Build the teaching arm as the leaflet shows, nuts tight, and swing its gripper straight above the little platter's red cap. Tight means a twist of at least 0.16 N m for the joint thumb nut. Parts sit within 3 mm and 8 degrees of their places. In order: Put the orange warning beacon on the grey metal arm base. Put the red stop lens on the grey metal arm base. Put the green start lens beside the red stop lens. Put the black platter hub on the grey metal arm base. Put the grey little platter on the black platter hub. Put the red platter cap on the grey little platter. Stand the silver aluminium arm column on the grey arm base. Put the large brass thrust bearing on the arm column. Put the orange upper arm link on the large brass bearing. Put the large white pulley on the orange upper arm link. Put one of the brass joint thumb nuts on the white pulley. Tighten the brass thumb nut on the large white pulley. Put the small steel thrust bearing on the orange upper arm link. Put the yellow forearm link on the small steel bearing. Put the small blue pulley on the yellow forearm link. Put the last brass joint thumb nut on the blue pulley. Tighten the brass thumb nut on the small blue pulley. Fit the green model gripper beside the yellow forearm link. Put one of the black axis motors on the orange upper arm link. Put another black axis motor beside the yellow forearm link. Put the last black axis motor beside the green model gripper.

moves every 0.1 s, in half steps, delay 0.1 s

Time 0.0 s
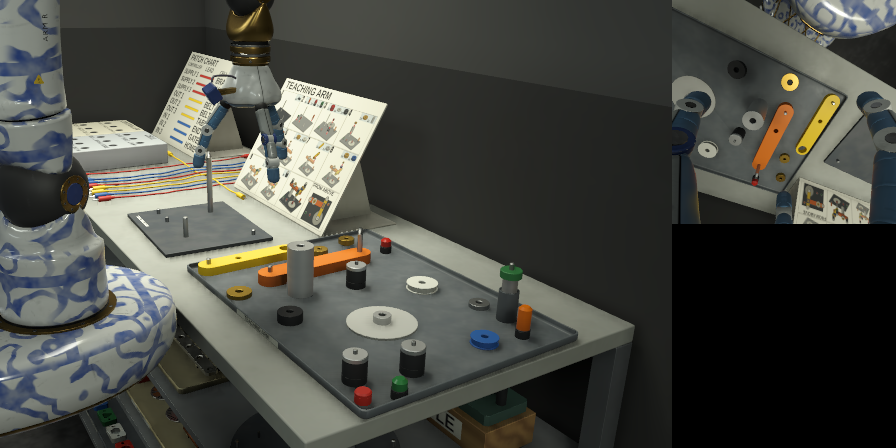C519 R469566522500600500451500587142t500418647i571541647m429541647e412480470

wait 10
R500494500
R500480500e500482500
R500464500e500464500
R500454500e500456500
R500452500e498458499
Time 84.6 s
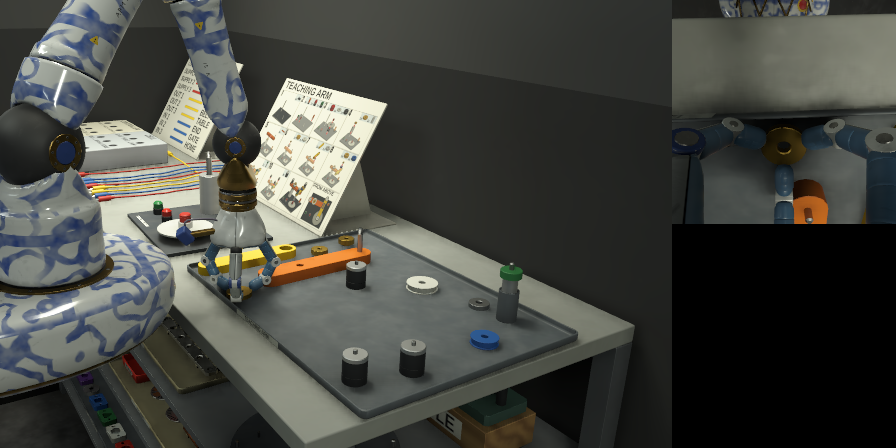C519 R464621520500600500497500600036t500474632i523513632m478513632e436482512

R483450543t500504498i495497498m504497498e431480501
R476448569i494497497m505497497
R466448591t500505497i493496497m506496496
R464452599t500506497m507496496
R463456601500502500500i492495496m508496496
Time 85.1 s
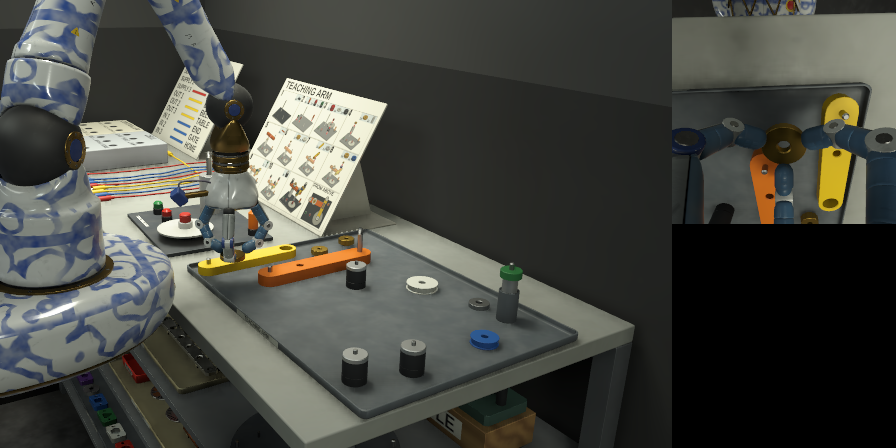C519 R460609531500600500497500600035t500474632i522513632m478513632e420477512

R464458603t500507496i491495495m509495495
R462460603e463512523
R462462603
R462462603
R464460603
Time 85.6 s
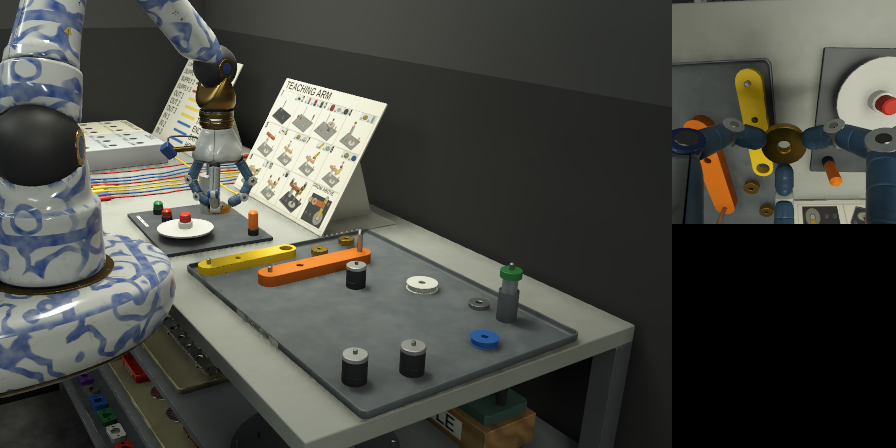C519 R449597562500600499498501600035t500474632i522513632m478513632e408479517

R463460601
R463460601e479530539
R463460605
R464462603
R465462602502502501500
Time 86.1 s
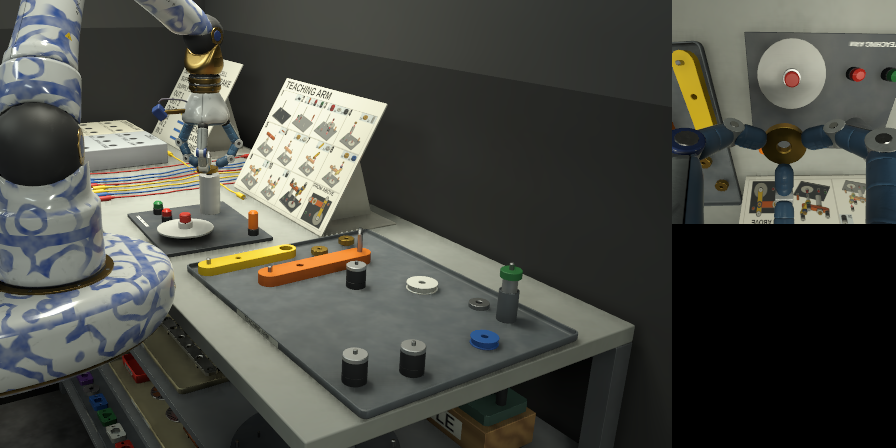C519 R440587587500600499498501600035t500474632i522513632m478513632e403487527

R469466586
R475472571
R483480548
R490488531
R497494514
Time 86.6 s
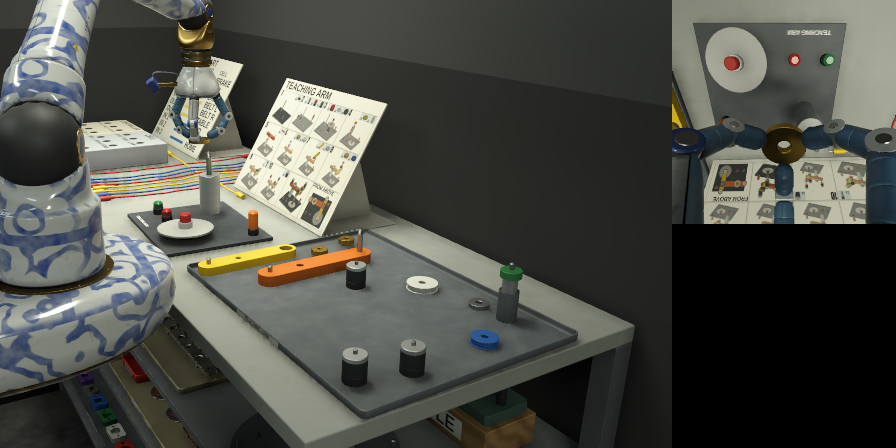C519 R432577611500600499499501600035t500474632i522513632m478513632e403498538

R500498504
hold
hold
B501501500
B506506500
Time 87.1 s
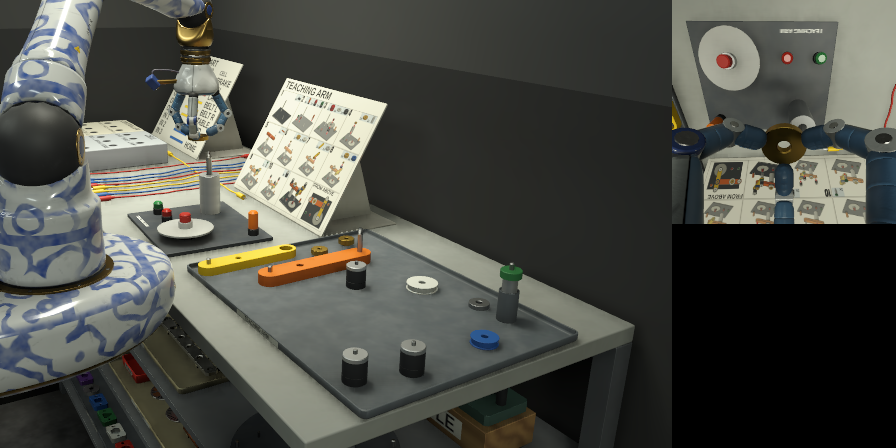C519 R431577614500600500499500600035t500474632i522513632m478513632e404499539

B515514500
R501502503 B521520501
B518518501
B510511500
hold
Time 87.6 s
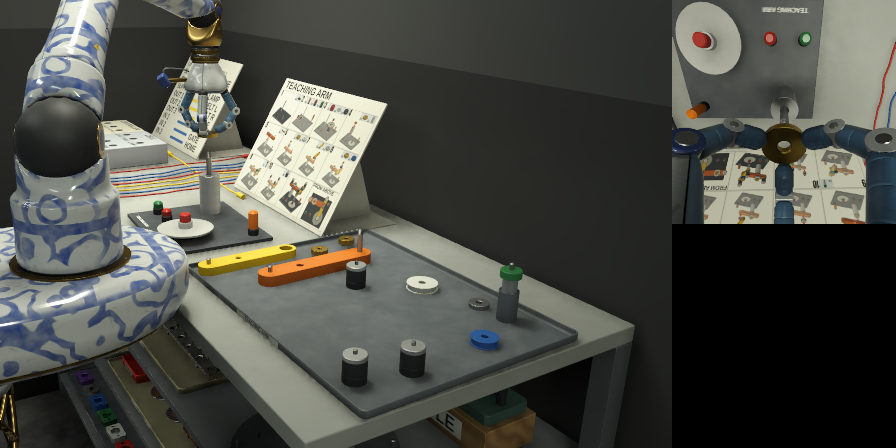C519 R434577625500600499499501600035t500474632i522513632m478513632e406499548

hold
hold
hold
hold
hold
R501512498
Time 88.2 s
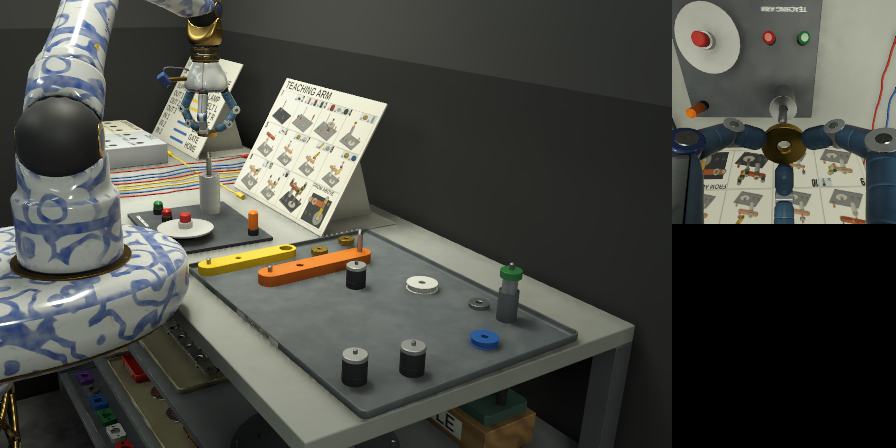C519 R434577624500600500499500600035t500474632i522513632m478513632e407499550

R502524496
R501528498
R501524498
R501514498
hold
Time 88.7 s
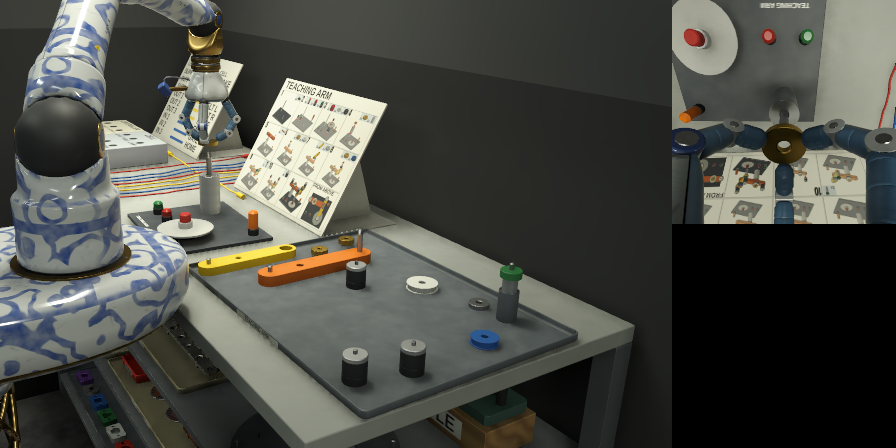C519 R434582624500600500499500600035t500474632i522513632m478513632e406500550

hold
hold
R500502500
R500506500
R500510500
R500510500
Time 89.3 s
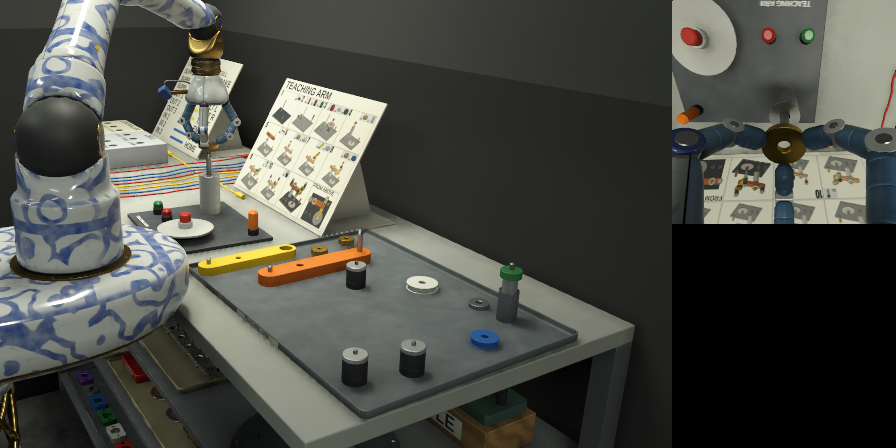C519 R434583624500600500499500600035t500474632i522513632m478513632e406500551

R500510500
R500510500
R500510500
R500510500
R500510500
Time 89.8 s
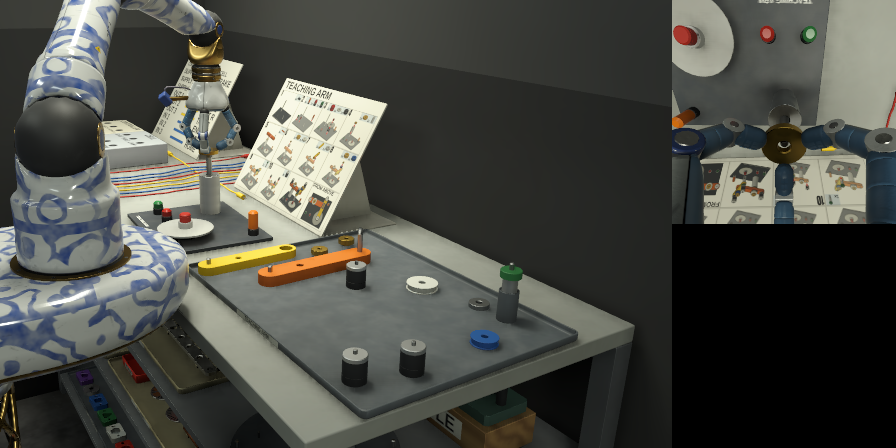C519 R434587624500600500499500600035t500474632i522513632m478513632e406501551

R500510500
R501510498
R501510498m510495494
R500510500
R498510499
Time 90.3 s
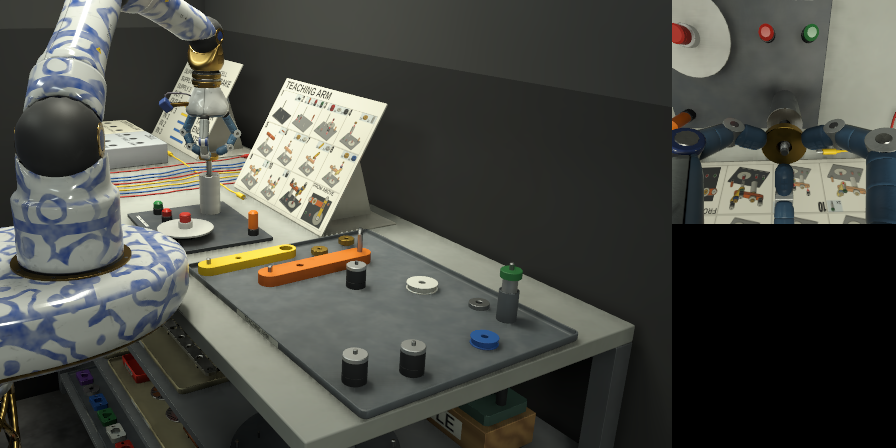C519 R434590624500600500499500600035t500474632i522513632m478513632e406502552

R498510499
R500510500
R500510500
R501510498
R501510498
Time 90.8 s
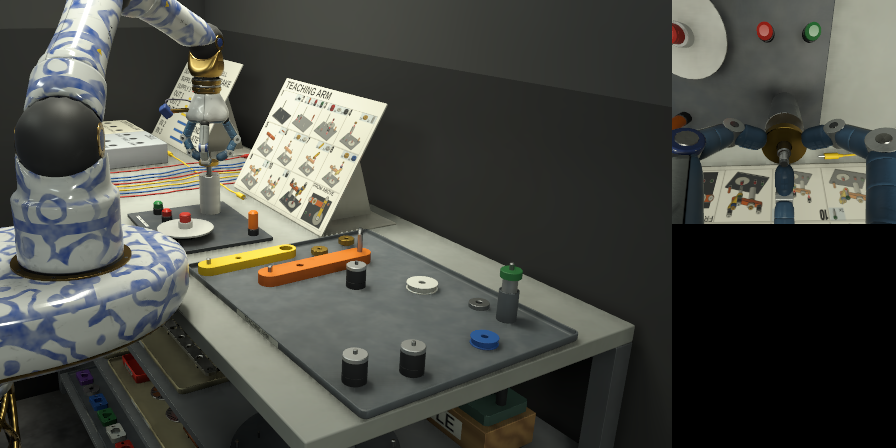C519 R434593624500600500499500600035t500474632i523513632m479513632e407503553

R500510500
R498510499
R498510499
R500510500
R500512500
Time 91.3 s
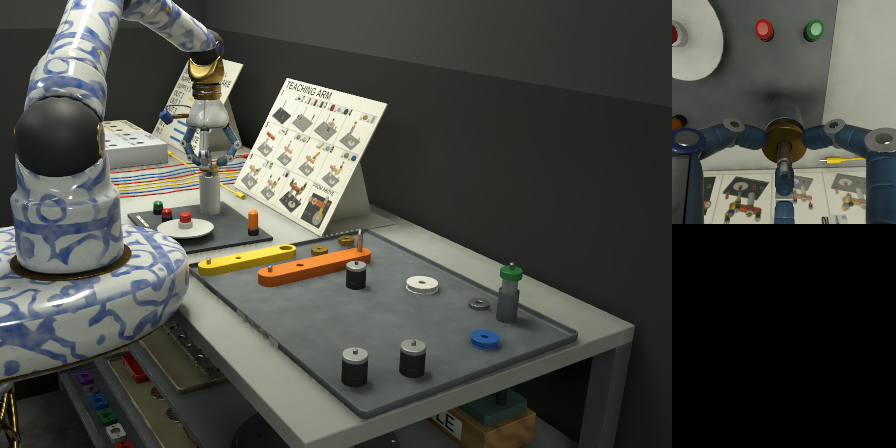C519 R434596624500600500499500600035t500474632i523513632m479513632e407504553

R500510500
R501508498
hold
hold
R500498500t500505498i493496497m507496496
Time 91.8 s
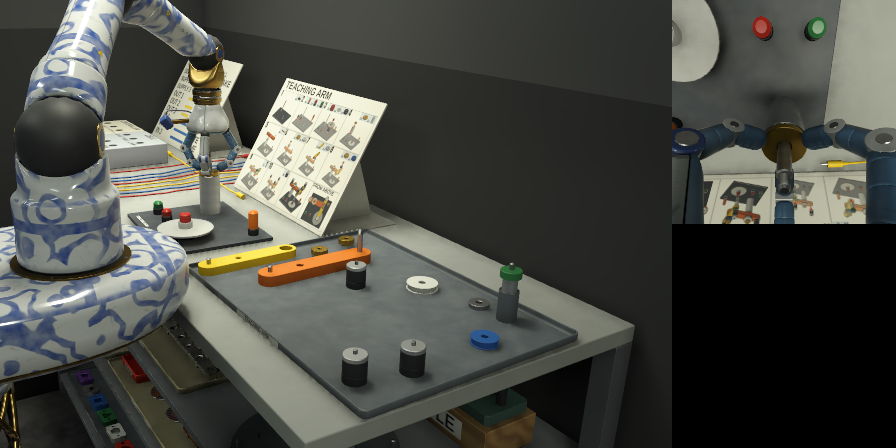C519 R434598624500600500499500600035t500474632i523513632m479513632e407505554

R500496500t500502499i497498499m503499499
Rt500499500i501500500m499500500
Rt500498500i501501500m499501500
Rt500497500i502501500m498501500
Rt500495500i505503500m495503500
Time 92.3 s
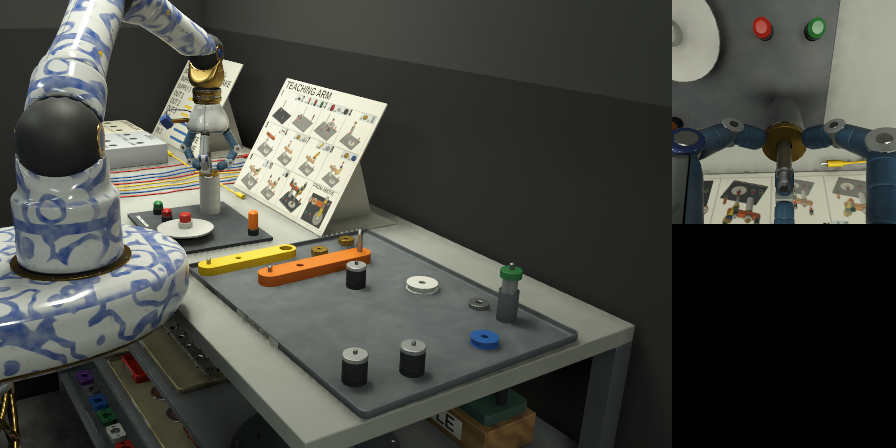C519 R434598624500600500499500600036t500473632i523513632m478513632e407505554

Rt500494502i505503502m494503502
Rm495503502
R501496498
R501484498
R500468500t500499502i503502503m497501503
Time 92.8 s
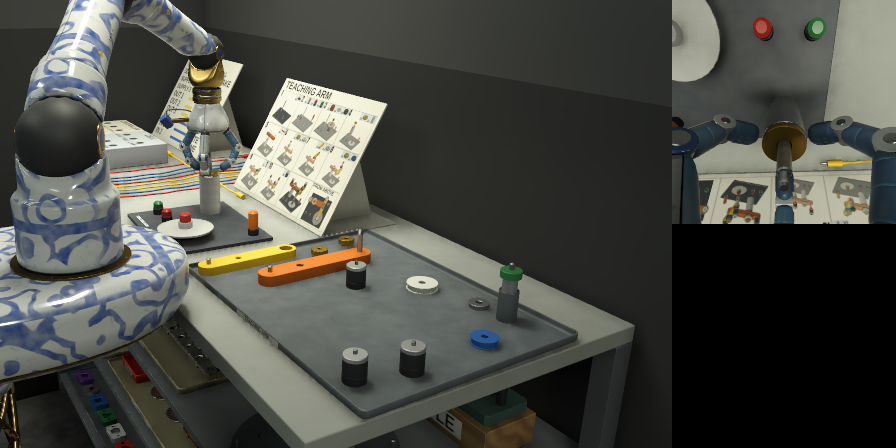C519 R434598624500600500499500600050t500467634i528516634m472517634e407505554

R501446498t500495507i507504509m492504510
R505430491500502500500t500492509i507504509e496474482
R529432463500508500500e499458468
R553446436500512500500
R572474414500514500500
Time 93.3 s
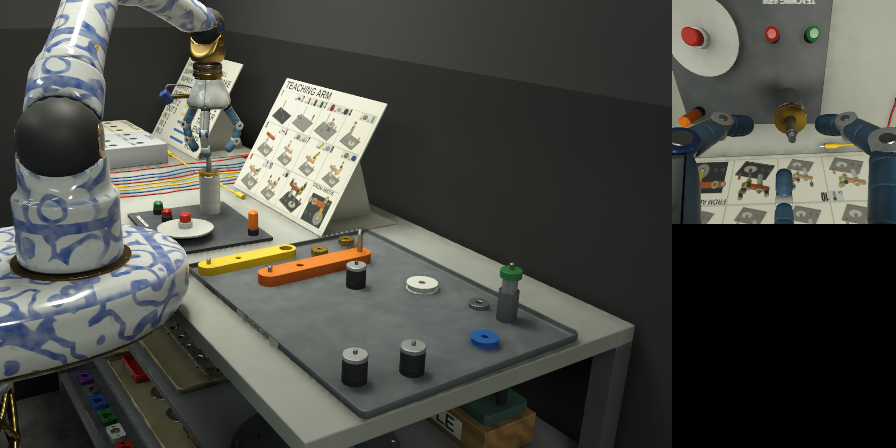C519 R435585622500600500500500600066t500460642i536520643m464521643e406498549

R576504407498516499500
R577522405497516501500
R577530405497516501500e523478474
R576532407498516499500e522482480
R577532405498516499500e528484481
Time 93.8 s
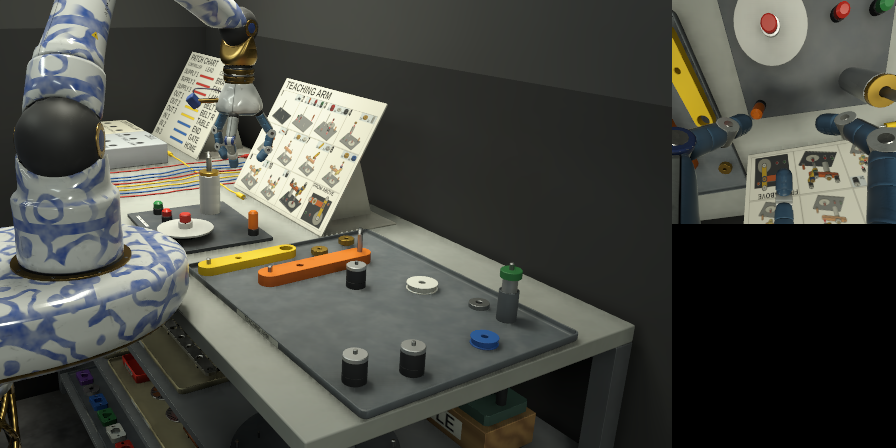C519 R454583599499600500514500599067t500458644i536521644m464521644e413486538

R577530405498516499500e535488482
R576530407498516499500e535494485
R576530407498516499500e540498490
R575530409500514500500e543500492
R576532407500514500500
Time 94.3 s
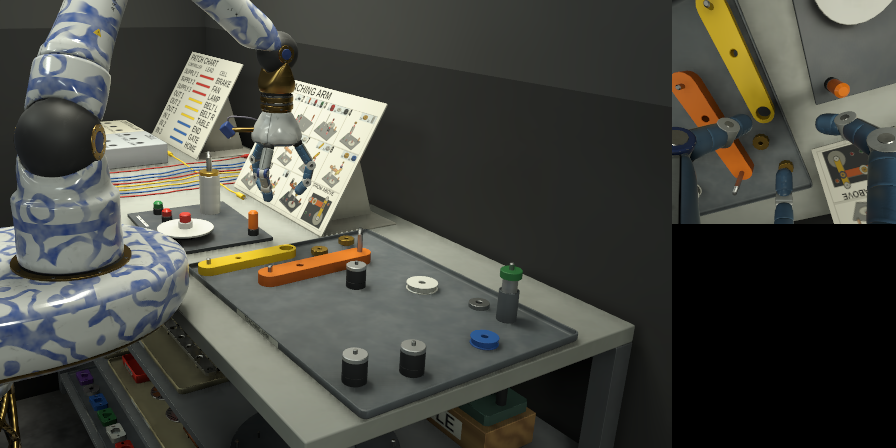C519 R477593571499600500530500595067t500458644i536521644m464521644e422484533

R575534409498516499500
R563532423498514499500
R550530438498510499500
R532524458501506498500
R520520477
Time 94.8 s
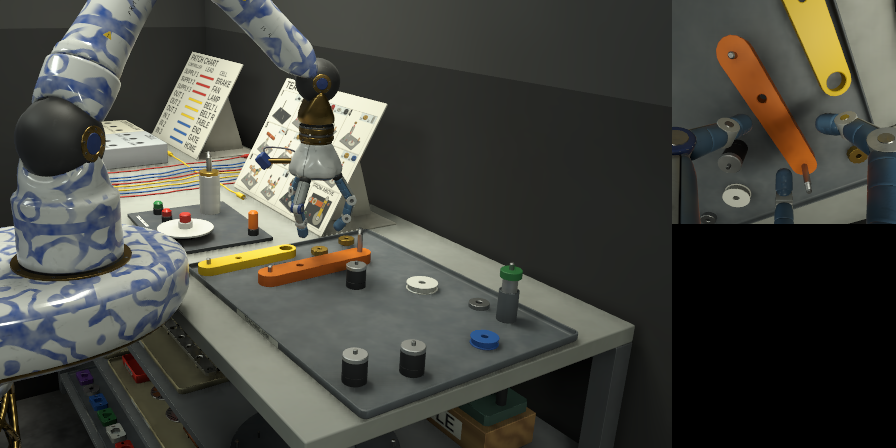C519 R494602549499600500542501591067t500458644i536521644m464521644e436486531

R508510489
R502502496498500499500
hold
hold
R500512500
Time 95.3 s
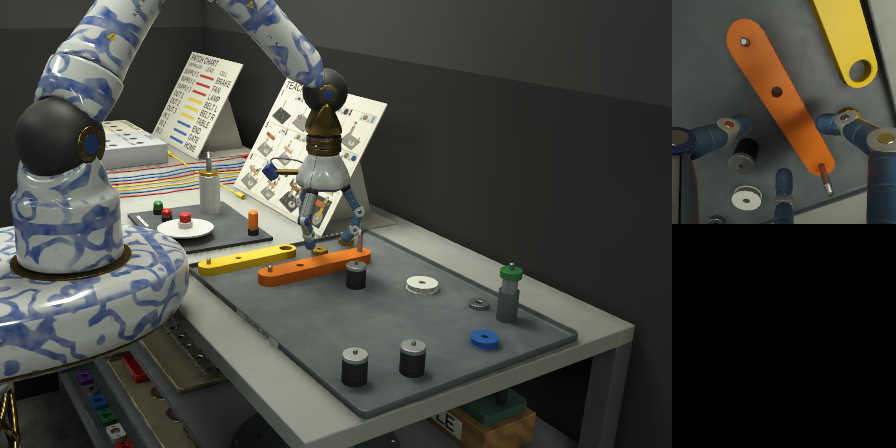C519 R497605545500600500543500590067t500458644i536521644m464521644e439487531

R500524500
R501538503
R499550502e518526521
R500546500e517526518
R500534500e515518510
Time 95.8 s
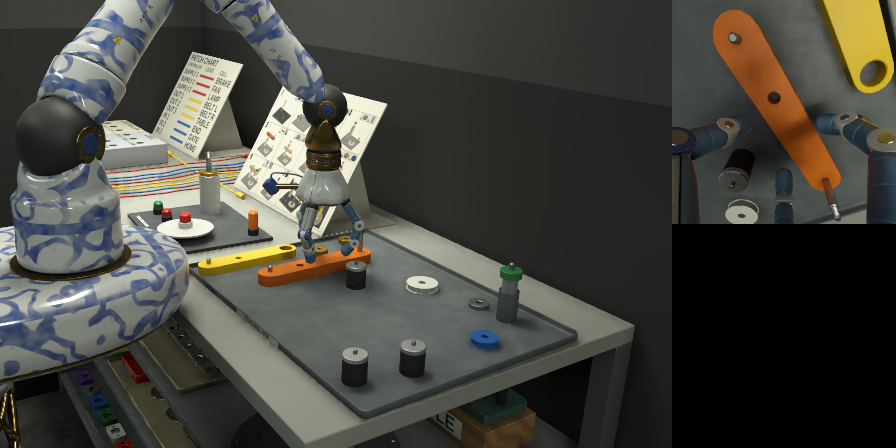C519 R497613546500600499543501590067t500458644i536521644m464521644e442491534

R500524500e512512507
R500516500t500503498i498499497m503498497e509508505
R500512500t500504497i499499500m501499500e505506503
R500510500t500504499i495497499m505497499e504506502
R500508500t500501498i499499497m501499497e504504502
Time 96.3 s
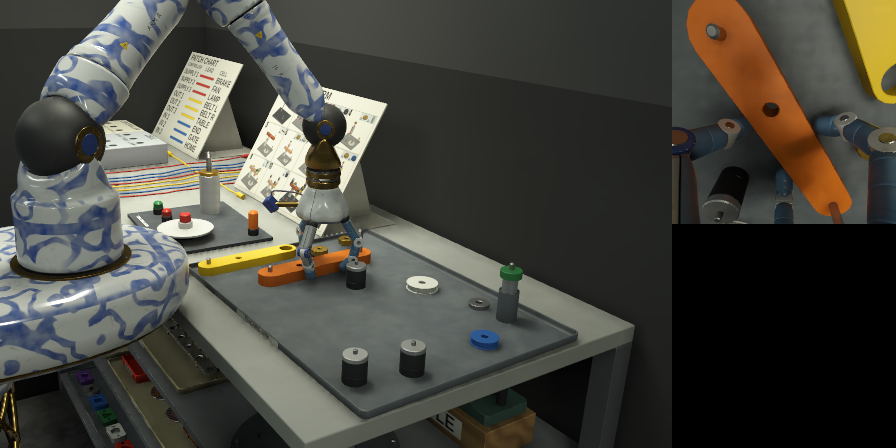C519 R497619546500600500543501590063t500461642i535520642m466520642e445495537

R499506497t500504495i494497491m506497491e504502502
Rt500509492i495497495m505498495
R500500500t500508498i495498501m503498502
Rt500505501i490494501m507496502
Rt500505502i485491498m511494499
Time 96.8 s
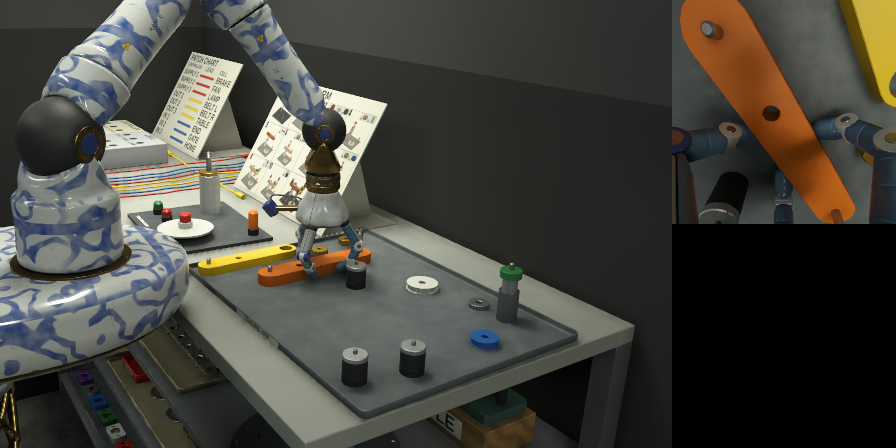C519 R497621545500600500543500590054t500467637i533519638m470517638e446495537

Rm511495497
R499488502t500507496i485491493m511497495
R494472506500504500500m510499495
R479460523500514500500m509500495
R461452543500528500500i486491493m509501496
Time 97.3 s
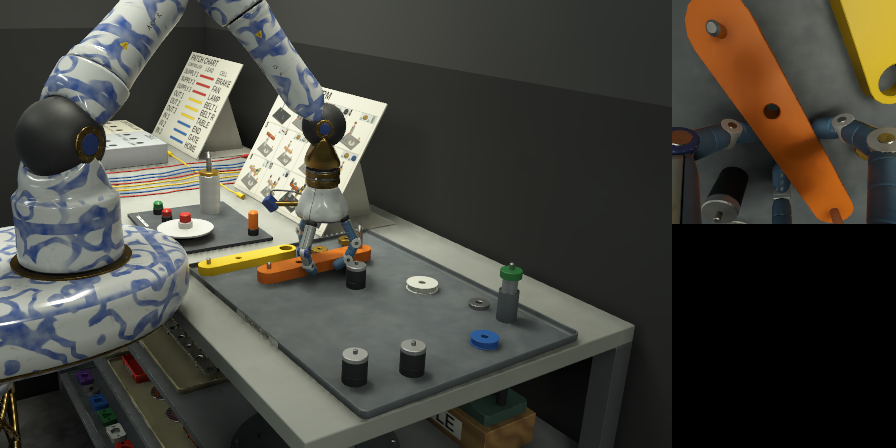C519 R496618546500600500543500590049t500469638i532518640m474512639e444494536

R444446565500542500500t500505498
R433442577500554500500m509502497e412486516
R425440584500560500500e407492516
R425444584500560500500e414496512
R424444586500562500500i485492494m507498497
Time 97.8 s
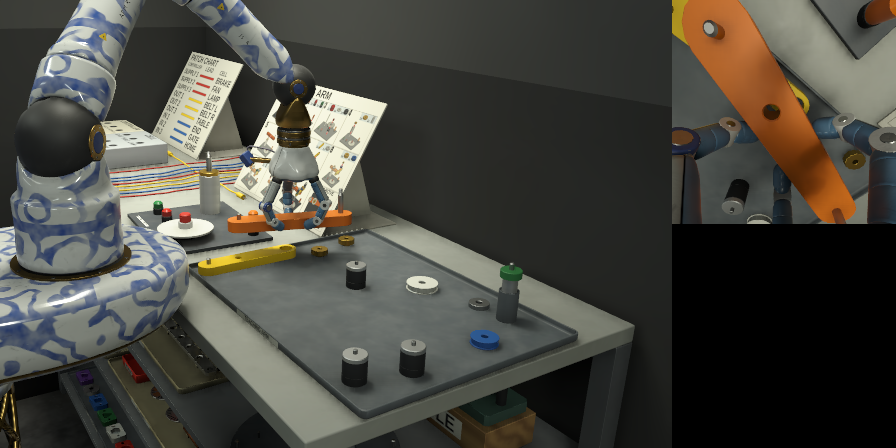C519 R483605561500600500572500570049t500469638i532518640m474513638e423489539

R426444585500562500500
R424444586502562501500
R425446584502560501500i486492495
R425446584502560501500m508500498e442522514
R426448585500560500500t500505498
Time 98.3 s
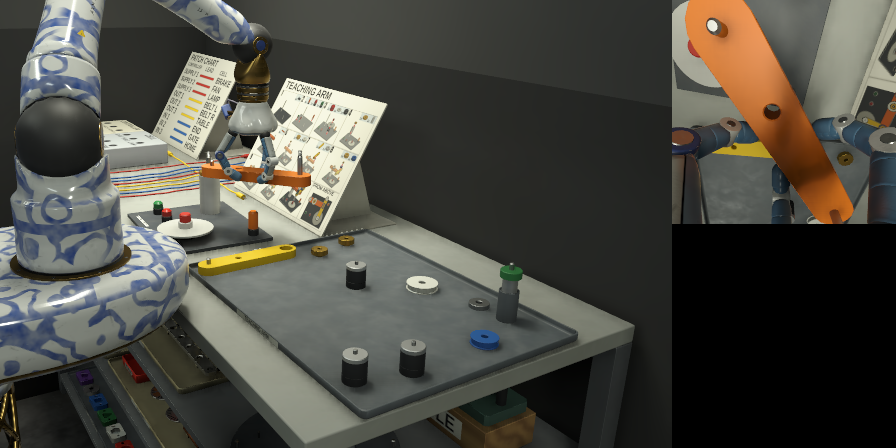C519 R461588587500600500599500514048t500469638i532519640m474512637e404490541

R424452586500560500500i487491495
R426458582502560501500
R435478574502552501500
R446498562502542501500
R468516537502524501500
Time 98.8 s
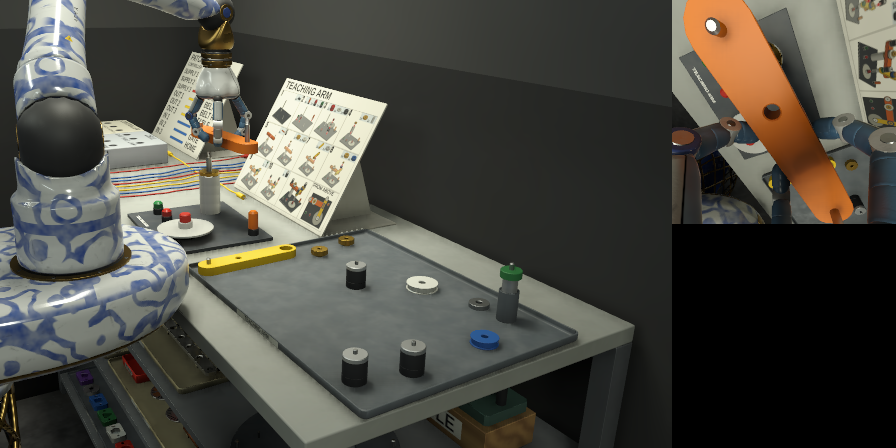C519 R441577609500600500592499461048t500469637i532518640m474512637e393498547

R488522514502510501500
R499516502
Rm509501498
hold
Rm509501497
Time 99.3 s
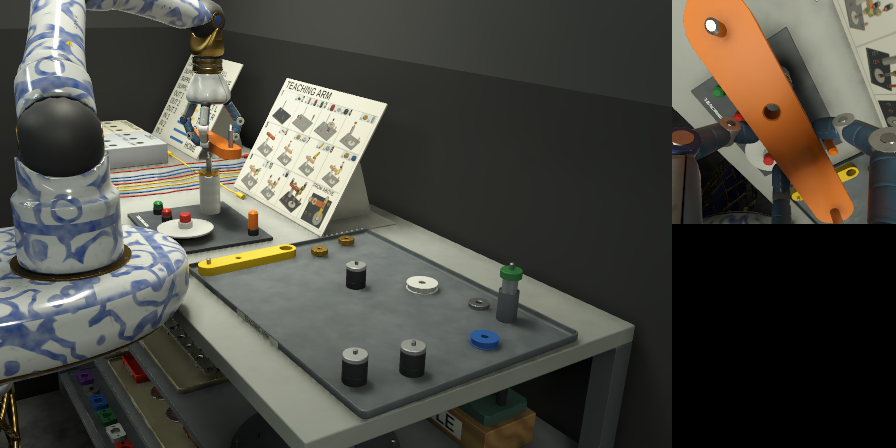C519 R437581615500600500587500450048t500469638i532518640m474512638e391503549

hold
hold
R500500500m508501497
R498504499
R499508497501498498500e490506501
R499508497
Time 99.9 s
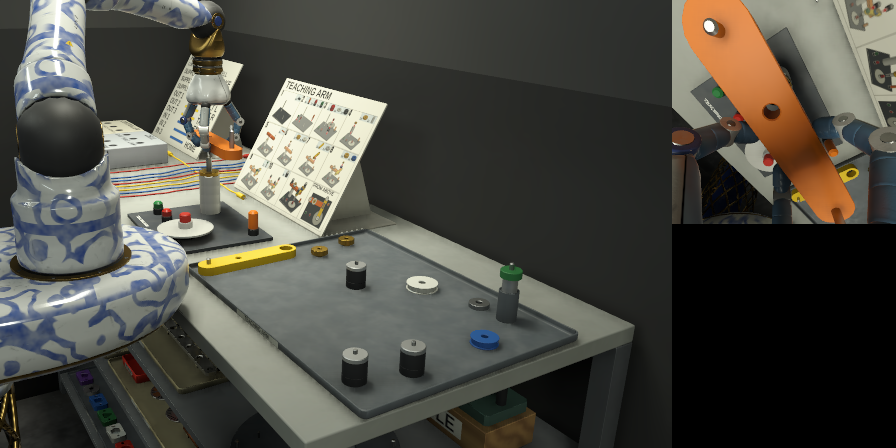C519 R437582615500600500587500450048t500469638i533518640m475512638e391503549

R499508497501498498500
R501510498
R500510500
R500510500
R501510498
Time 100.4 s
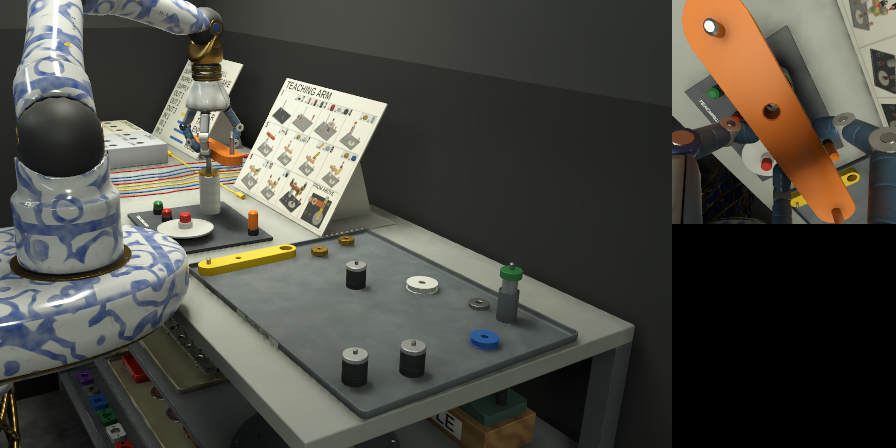C519 R437585614501600501587499452048t500469638i533518640m475512638e390504550

R501508498
R500508500
R500508500
R500508500
R500508500
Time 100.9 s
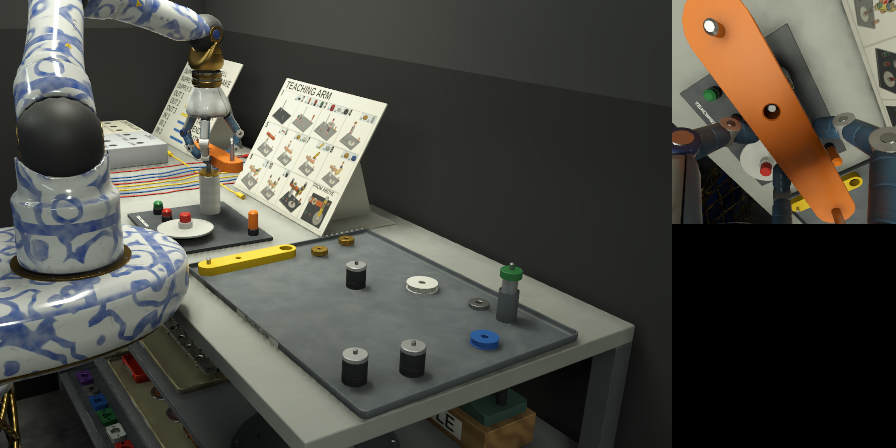C519 R437588614501600500587499451048t500469638i533518640m475512638e390505551

R500510500
R499510497
R499508497
R500508500m509502497
R500510500
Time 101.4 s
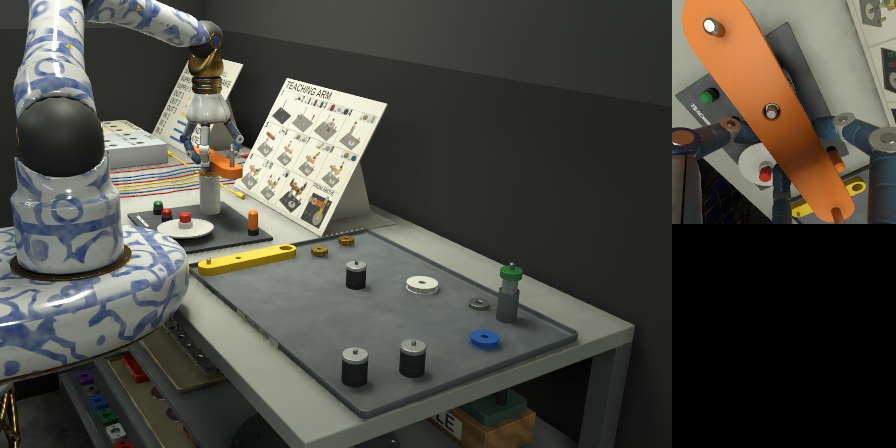C519 R437591614501600501587499451048t500469638i533518640m475512637e390506551

R500510500i485491494
R501510498
R501508498i485492494m507498497
R500508500
R500508500
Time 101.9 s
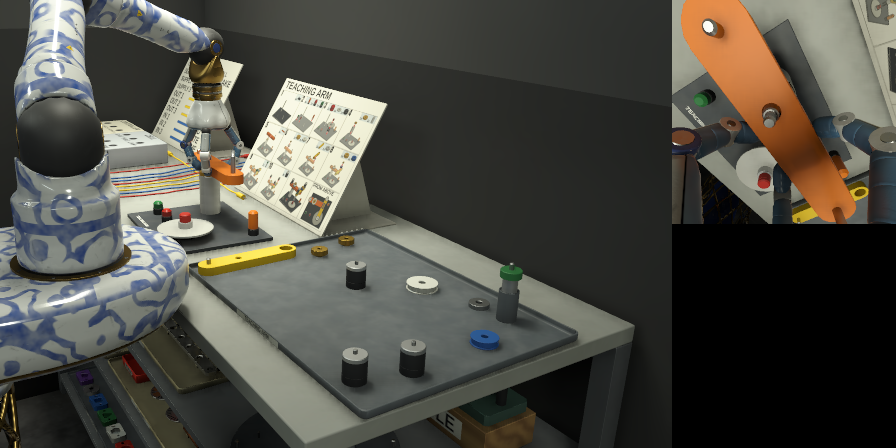C519 R437594614501600500587499452048t500469638i533518640m475512637e390507552

R500504500
Rm508500498
R501500498
Ri487491495
hold
Ri489493496m506500497
R500494500t500502500i495497499m503500499
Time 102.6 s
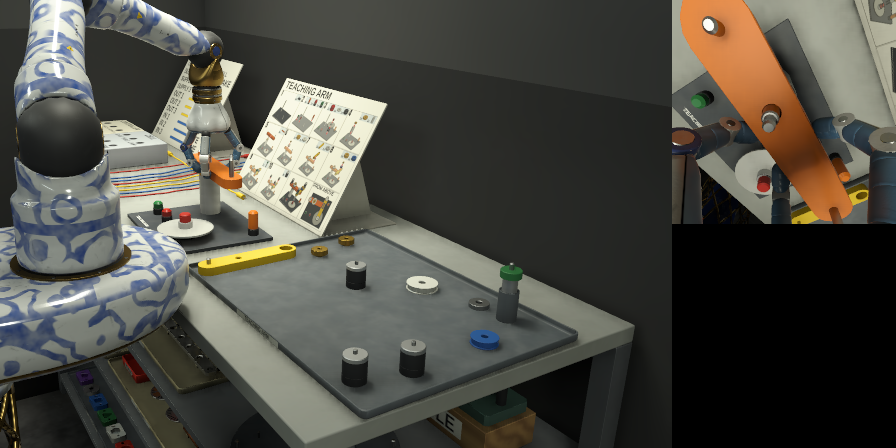C519 R437596614501600501587499452048t500469637i532518639m474511638e390508552

R500484500t500500501i500500501m500500501
R500484500t500499501i500501501m499501502
Rt500499501i501501502m498501503
Rt500498503i501501503m498501504
Rt500496504i502501504m498501504
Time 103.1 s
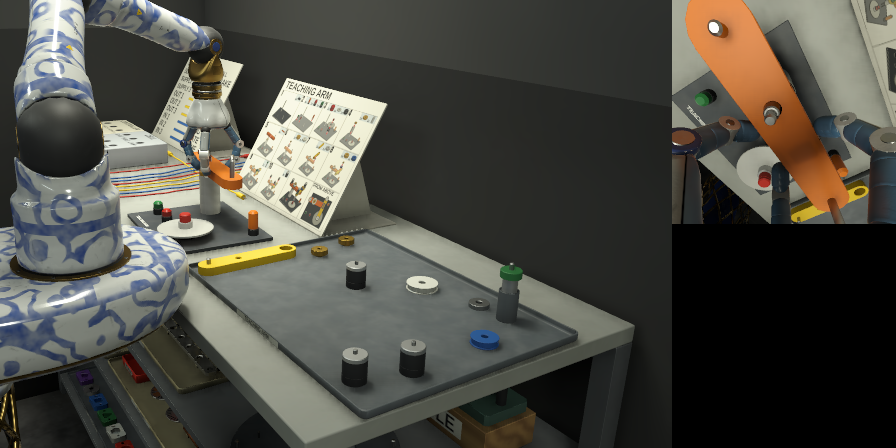C519 R437594614501600501587499452052t500467639i534520641m473512639e390507552

hold
R500498500i499499499m501500500
R500488500t500499501m499502500
R501472498t500498498i499500498m495507499
R502450496500496500500t500499497i499500500m495507500e500482488
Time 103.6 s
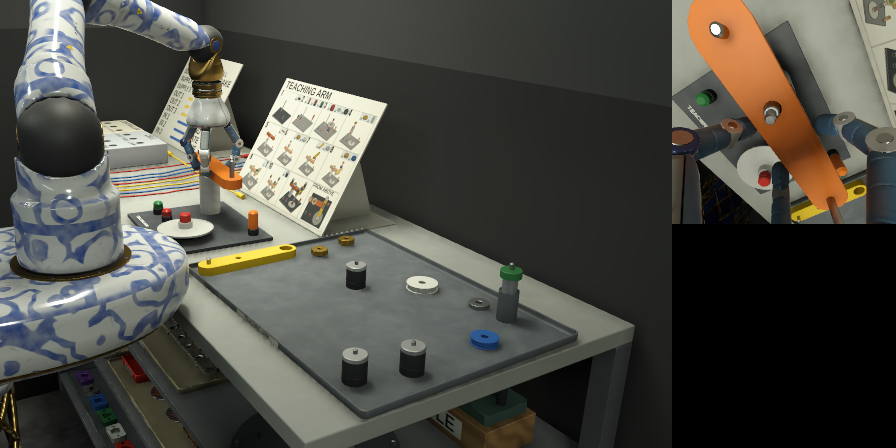C519 R437593615501600501587499451056t500463643i535519643m471513643e390506551

R507432492500490500500t500504497i495497500m501502500e504474484
R530428475500476500500t500499499i500500499m498502499e517462477
R559434455500460500500t500502500i495497499m504498499
R582456437497450501500t500506499i491495497m509495497
R591486429497448501500t500510497i487493495m513492495
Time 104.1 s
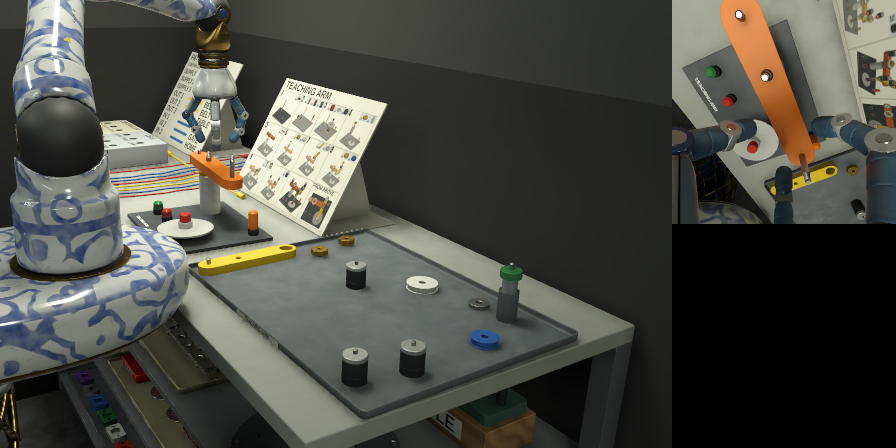C519 R443576609501600502595499468058t500463640i532518642m468518642e393497546

R596510427498448499500m510494496
R595520426498448499500t500492501i509505500m491505500e551480489
R593524425498448499500e554486493
R595526426498448499500e559488491
R596524425498448499500e565492490
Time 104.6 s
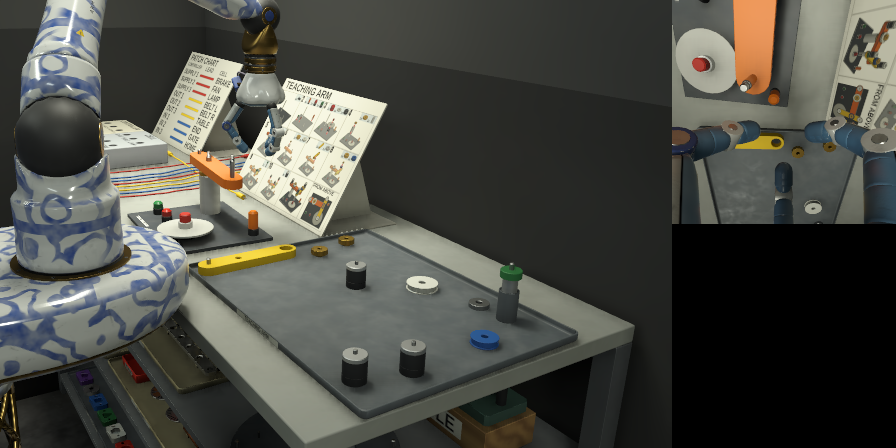C519 R466577591500600501599500512045t500467639i526515639m474515639e408489541

R596524425498446499500e568496489
R595526426500446500500e569500490
R596526425500448500500e572502489
R593524425498448499500t500501499e573506487
R593524425499446497500t500499500e574512486
